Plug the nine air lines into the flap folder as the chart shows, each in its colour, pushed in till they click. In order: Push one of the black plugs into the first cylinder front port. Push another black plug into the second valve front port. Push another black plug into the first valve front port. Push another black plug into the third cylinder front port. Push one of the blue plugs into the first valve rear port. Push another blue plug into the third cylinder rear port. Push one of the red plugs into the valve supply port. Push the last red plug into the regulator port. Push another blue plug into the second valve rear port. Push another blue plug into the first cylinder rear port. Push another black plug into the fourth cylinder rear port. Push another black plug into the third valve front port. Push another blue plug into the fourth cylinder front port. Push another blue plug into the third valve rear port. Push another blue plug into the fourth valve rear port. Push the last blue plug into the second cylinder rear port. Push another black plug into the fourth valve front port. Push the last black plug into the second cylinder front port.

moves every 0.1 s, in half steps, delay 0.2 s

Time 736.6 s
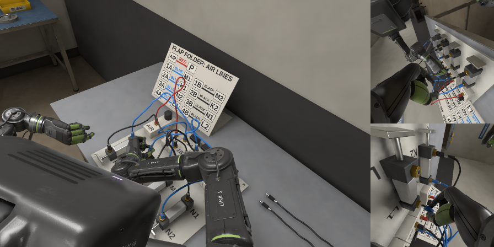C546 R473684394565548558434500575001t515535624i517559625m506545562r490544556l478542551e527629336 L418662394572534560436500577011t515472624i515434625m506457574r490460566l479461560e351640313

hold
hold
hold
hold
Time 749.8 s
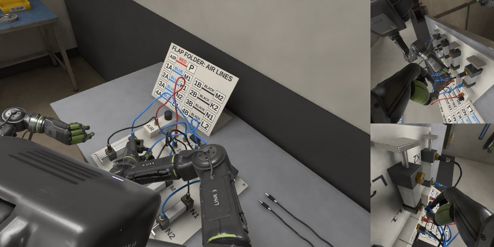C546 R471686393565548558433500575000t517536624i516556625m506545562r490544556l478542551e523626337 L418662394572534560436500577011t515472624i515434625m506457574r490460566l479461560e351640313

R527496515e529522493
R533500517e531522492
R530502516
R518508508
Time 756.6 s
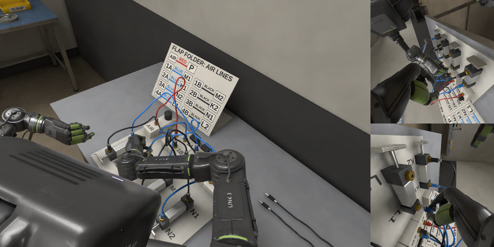C546 R471684393555561556429500570000t515536624i517557625m506545562r490544556l478542551e534630335 L418662394572534560436500577011t515472624i515434625m506457574r490460566l479461560e351640313

hold
hold
hold
hold
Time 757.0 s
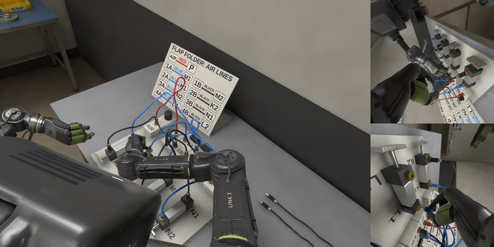C546 R471684393555561556429500570001t515535624i517557625m506545562r490544556l478542551e534630335 L418662394572534560436500577011t515472624i515434625m506457574r490460566l479461560e351640313

hold
hold
hold
R502500499506504493500
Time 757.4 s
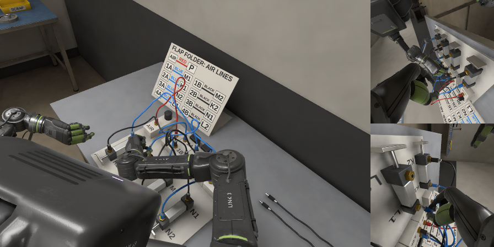C546 R471684393555561556429500570001t515535624i517557625m506545562r490544556l478542551e534630335 L418662394572534560436500577011t515472624i515434625m506457574r490460566l479461560e351640313

R503502501513508484500t502515495
R501502502516510481500
R503502501517510483500e465530492
R503502501517510483500e470542488
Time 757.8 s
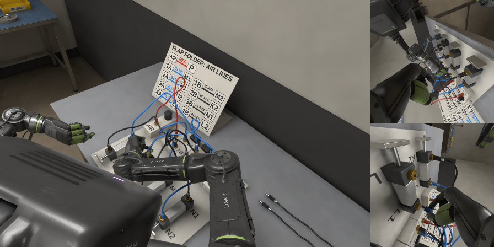C546 R471684394562554557432501573001t515535624i517557625m506545562r490544556l478542551e530630335 L418662394572534560436500577011t515472624i515434625m506457574r490460566l479461560e351640313

R504502500515510483500e469540486
R502500499509506490500
hold
R503498497502500499500
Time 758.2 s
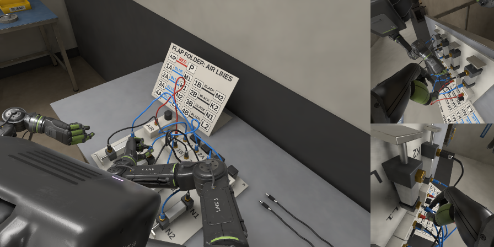C546 R472684394572539558437500578001t515535624i517557625m506545562r490544556l478542551e524638333 L418662394572534560436500577011t515472624i515434625m506457574r490460566l479461560e351640313

hold
hold
Rt503515495
hold
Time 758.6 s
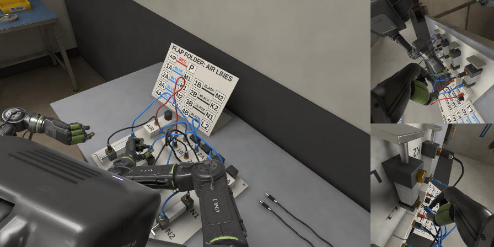C546 R472684394572538558437500578001t515535624i517557625m506545562r490544556l478542551e523638333 L418662394572534560436500577011t515472624i515434625m506457574r490460566l479461560e351640313

hold
hold
hold
hold
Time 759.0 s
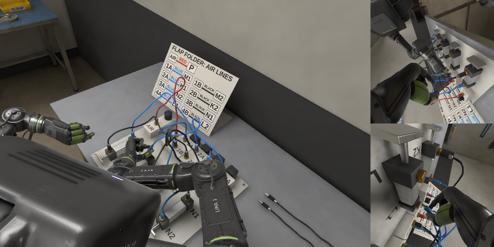C546 R472684394572538558437500578002t516535624i517557625m506545562r490544556l478542551e523638333 L418662394572534560436500577011t515472624i515434625m506457574r490460566l479461560e351640313

hold
hold
hold
hold
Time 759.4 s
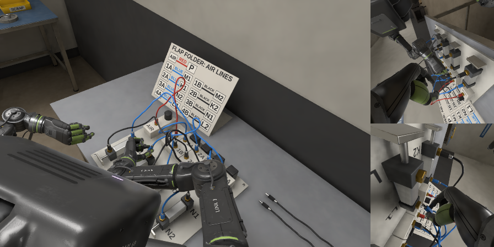C546 R472684394572538558437500578002t516535624i517557625m506545562r490544556l478542551e523638333 L418662394572534560436500577011t515472624i515434625m506457574r490460566l479461560e351640313

hold
hold
hold
hold
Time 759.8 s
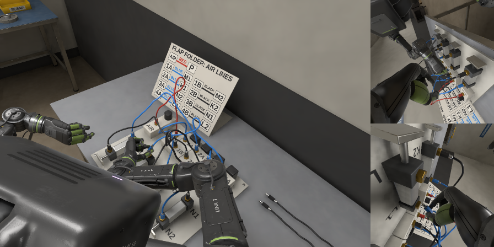C546 R472684394572538558437500578002t517535624i517557625m506545562r490544556l478542551e523638333 L418662394572534560436500577011t515472624i515434625m506457574r490460566l479461560e351640313

hold
hold
hold
hold
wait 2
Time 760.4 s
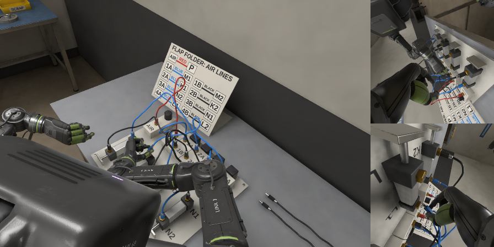C546 R472684394572538558437500578002t517535624i517557625m506545562r490544556l478542551e523638333 L418662394572534560436500577011t515472624i515434625m506457574r490460566l479461560e351640313

Rt500516495
hold
hold
hold
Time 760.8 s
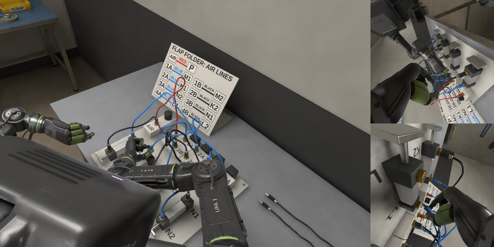C546 R472684394572538558437500578002t516534624i517557625m506545562r490544556l478542551e523638333 L418662394572534560436500577011t515472624i515434625m506457574r490460566l479461560e351640313

hold
hold
hold
hold
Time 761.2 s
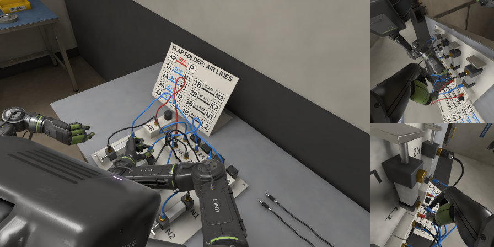C546 R472684394572538558437500578002t516534625i517557625m506545562r490544556l478542551e523638333 L418662394572534560436500577011t515472624i515434625m506457574r490460566l479461560e351640313

hold
hold
hold
hold
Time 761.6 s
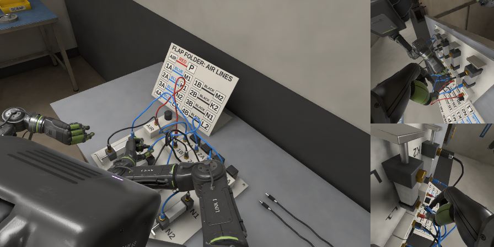C546 R472684394572538558437500578002t516534625i517557625m506545562r490544556l478542551e523638333 L418662394572534560436500577011t515472624i515434625m506457574r490460566l479461560e351640313

hold
hold
hold
hold
hold
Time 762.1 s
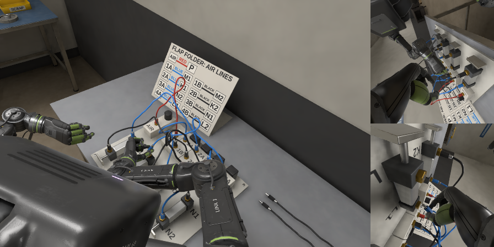C546 R472684394572538558437500578002t516534625i517557625m506545562r490544556l478542551e523638333 L418662394572534560436500577011t515472624i515434625m506457574r490460566l479461560e351640313

hold
hold
hold
hold
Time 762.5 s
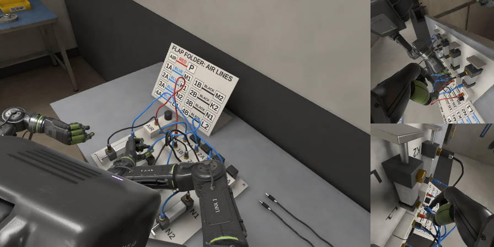C546 R472684394572538558437500578002t516534625i517557625m506545562r490544556l478542551e523638333 L418662394572534560436500577011t515472624i515434625m506457574r490460566l479461560e351640313

hold
hold
hold
hold
hold
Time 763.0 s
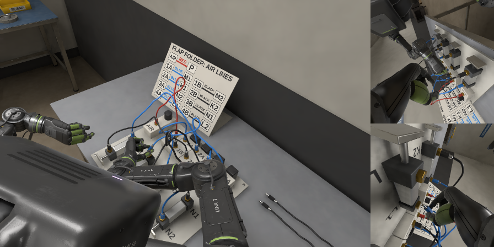C546 R472684394572538558437500578002t516534625i517557625m506545562r490544556l478542551e523638333 L418662394572534560436500577011t515472624i515434625m506457574r490460566l479461560e351640313

hold
hold
hold
hold
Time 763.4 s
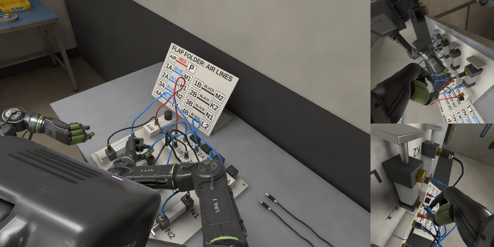C546 R472684394572538558437500578002t516534625i517557625m506545562r490544556l478542551e523638333 L418662394572534560436500577011t515472624i515434625m506457574r490460566l479461560e351640313

R498496494498500501500e497508499 L526480496493504509500t500504500i500496500
R495494491 L551462493486508518500
R494492490499498503500e500512494 L561456496485508521500
R494490490499498503500 L559458498485508521500
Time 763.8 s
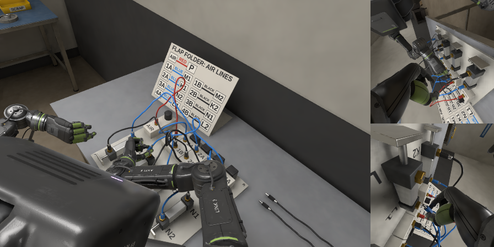C546 R471684394572539557438500578002t516534625i517557625m506545562r490544556l478542551e523639333 L422660394572539557438500578014t515473624i515433625m506456574r490460566l479461560e352639315

R494492490499498503500e500514494 L559466498485508521500
R492492490499498503500 L559474498485508521500
R492492490e498516494 L562480499486508518500
R494490490499498503500 L562488499488508518500
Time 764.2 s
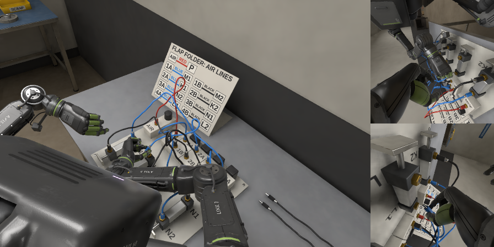C546 R470683392571541558436500577002t516534625i517557625m506545562r490544556l478542551e523641332 L435653393567557547443500582017t515476624i515431625m506456574r490460566l479461560e358635325

L564498499489508517500
R501496497500500500500 L565504501492508514500
L565512501494506511500
L563518501494506511500
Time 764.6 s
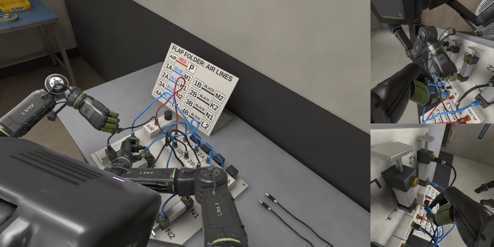C546 R468682391570542558436500577002t516534625i517557625m506545562r490544556l478542551e524643331 L448652393562569537448500585017t515476624i515431625m506456574r490460566l479461560e368633336

L563524501494506511500
L563528501495504510500
Ri501485495 L560530500497504510500
L556532500497504510500
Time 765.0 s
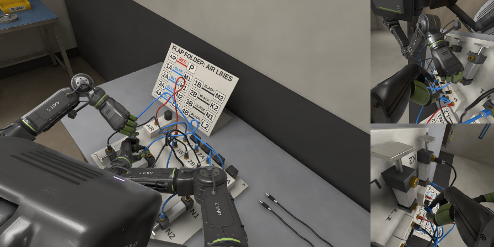C546 R468682391570542558436500577002t515534625i517557625m506545562r490544556l478542551e523643331 L461657394557576531452501588017t515476624i515431625m506456574r490460566l479461560e380633344

L553534499495504510500
L546532497495502508500
L529518497498502505500
hold
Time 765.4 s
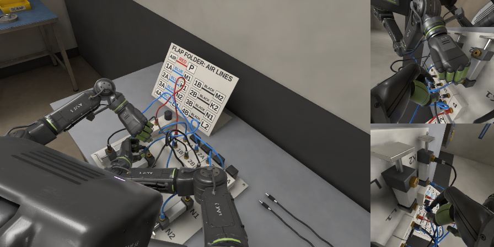C546 R468682391570542558436500577002t515535624i516558626m506545562r490544556l478542551e523643331 L473665394552581526455500589017t515476624i515431625m506456574r490460566l479461560e392634349

hold
L500498496
hold
hold
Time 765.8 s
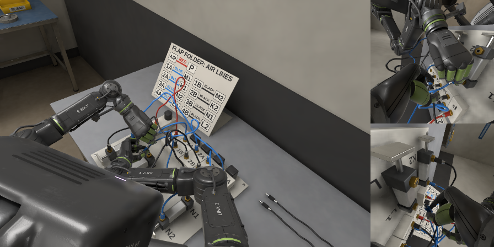C546 R468682391570542558436500577002t516535624i516558626m506545562r490544556l478542551e523643331 L475667394551582526455500589017t515476624i515431625m506456574r490460566l479461560e395634350

hold
hold
L503496497
L505496496
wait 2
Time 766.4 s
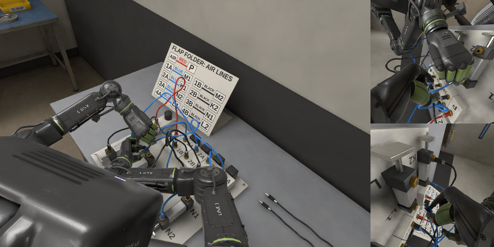C546 R468682391570542558436500577002t516535624i516558626m506545562r490544556l478542551e523643331 L475667394551582526455500589017t515476624i515431625m506456574r490460566l479461560e395634350

Rt500515495i503484494 L503498497
hold
hold
hold
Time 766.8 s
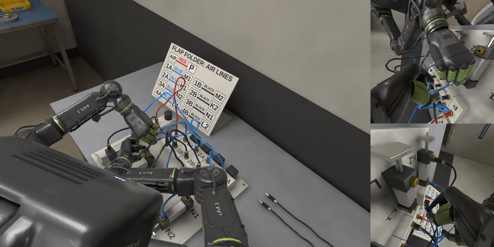C546 R468682391570542558436500577002t515535624i516558626m506545562r490544556l478542551e523643331 L476667394551582526455500589017t515476624i515431625m506456574r490460566l479461560e396634350

hold
hold
hold
hold
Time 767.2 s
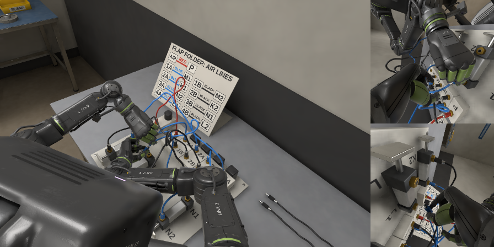C546 R468682391570542558436500577002t515535624i516558626m506545562r490544556l478542551e523643331 L476667394551582526455500589017t515476624i515431625m506456574r490460566l479461560e396634350

hold
hold
hold
hold
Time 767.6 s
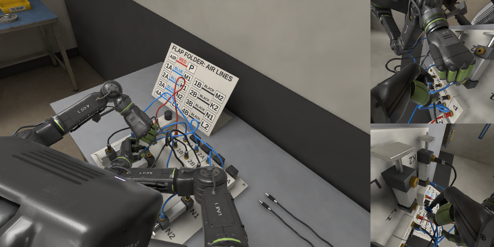C546 R468682391570542558436500577002t515535624i516558626m506545562r490544556l478542551e523643331 L476667394551582526455500589017t515476624i515431625m506456574r490460566l479461560e396634350

hold
hold
hold
hold
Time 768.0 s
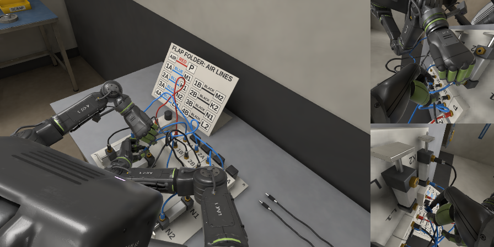C546 R468682391570542558436500577002t515535624i516558626m506545562r490544556l478542551e523643331 L476667394551582526455500589017t515476624i515431625m506456574r490460566l479461560e396634350

hold
hold
hold
hold
hold
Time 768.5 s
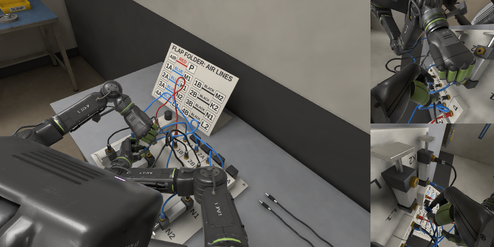C546 R468682391570542558436500577002t515535624i516558626m506545562r490544556l478542551e523643331 L476667394551582526455500589017t515476624i515431625m506456574r490460566l479461560e396634350

hold
hold
hold
hold
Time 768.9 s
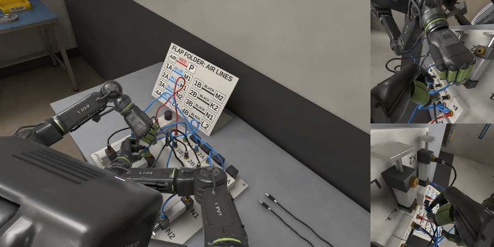C546 R468682391570542558436500577002t514535624i516558626m506545562r490544556l478542551e523643331 L476667394551582526455500589017t515476624i515431625m506456574r490460566l479461560e396634350

hold
hold
hold
hold
L507508502
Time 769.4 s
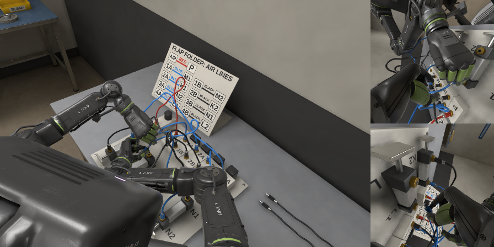C546 R468682391570542558436500577002t514535624i516558626m506545562r490544556l478542551e523643331 L476667394551582526455500589017t515476624i515431625m506456574r490460566l479461560e396634350

L513518506
L517522506
L517522506
Rt502515495i502483493 L516522507
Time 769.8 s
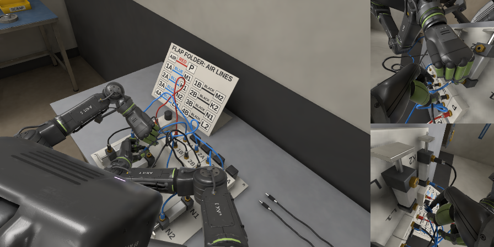C546 R468682391570542558436500577002t514535624i516558626m506545562r490544556l478542551e523643331 L478670395551582526455500589017t515476624i515431625m506456574r490460566l479461560e397635350

L513520506
L508510503
L504502499
hold
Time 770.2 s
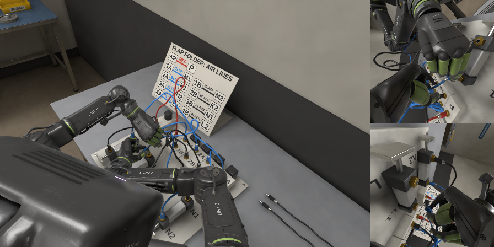C546 R468682391570542558436500577002t515535624i516558626m506545562r490544556l478542551e523643331 L481675397551582525455500590017t515476624i515431625m506456574r490460566l479461560e402636350

hold
hold
Lt500494500i500504500
hold
Li500504500
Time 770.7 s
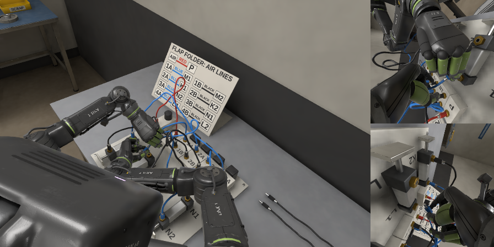C546 R468682391570542558436500577002t515535624i516558626m506545562r490544556l478542551e523643331 L481675397551582526455500589017t515476624i515431625m506456574r490460566l479461560e402636350

Lt500496500i500504500
Lt500496500i500504500
Li500504500
Lt500496500i500504500
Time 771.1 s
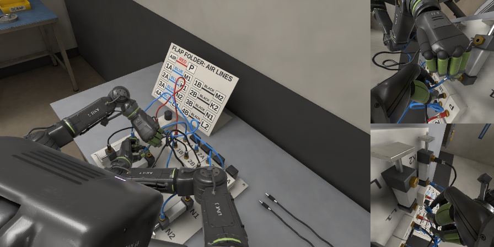C546 R468682391570542558436500577002t515535624i516558626m506545562r490544556l478542551e523643331 L481675397551582526455500589009t515470624i515435625m506457574r490460566l479461560e402636350

Lt500496500i500504500
Lt500496500i501505500
Lt500496500i501505500
Lt500496500i501505500
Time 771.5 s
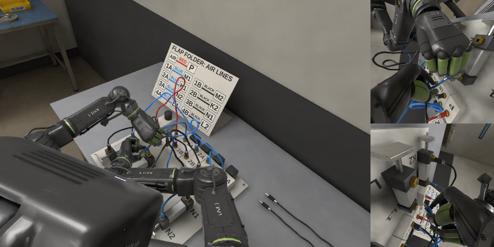C546 R468682391570542558436500577002t515535624i516558626m506545562r490544556l478542551e523643331 L481675397551582526455500589002t515465624i516440625m506456574r490460566l479461560e402636350

Lt499496500i500505500
Lt500495500i500505500
Lt500494500i501505499
Lt500493499i501507498
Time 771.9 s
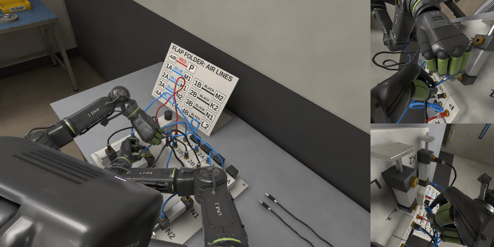C546 R468682391570542558436500577002t515535624i516558626m506545562r490544556l478542551e523643331 L481675397551582526455500589000t515461625i517445626m506456574r490460566l479461560e402636350

Lt500492497i501508497
Lt502481492i504521492m500500498r500499498l500500498
Lt503470485i506531485m500500497r500500497
Lt504466483i507534482m500500497l501500497
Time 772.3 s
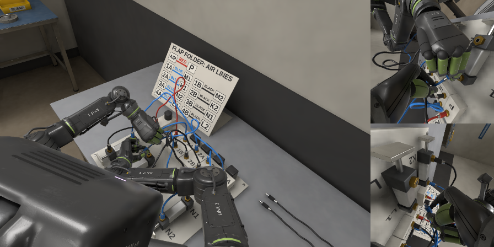C546 R468682391570542558436500577002t515535625i516558626m506545562r490544556l478542551e523643331 L481675397551582526455500589000t515460625i516446626m506456574r490460566l479461560e402636350

Lm500500497r500500497
Lm500500497r500500497l501499497
Lt504465482m500500497
Lm500500497r500500497l500500498
Re497480508 Lm500500497l500500498
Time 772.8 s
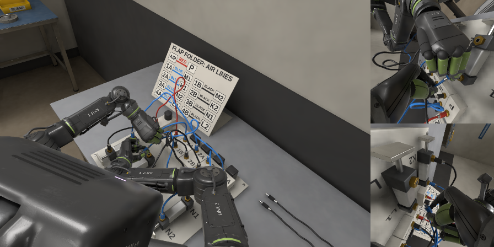C546 R468682391570542558436500577002t515535624i516557626m506545562r490544556l478542551e523643331 L481675397551582526455500589000t515460625i517448626m506456568r490460561l479460555e402636350

Re490456519 Lm500500497r500499497l500500498
Rt501517494i503482493e485442523 Lm500500497l500499498
Rt502520493i504479491e482442520 Lr500499498l500499498
Rt502523491i505476489e481444516 Lm500499498r500499498
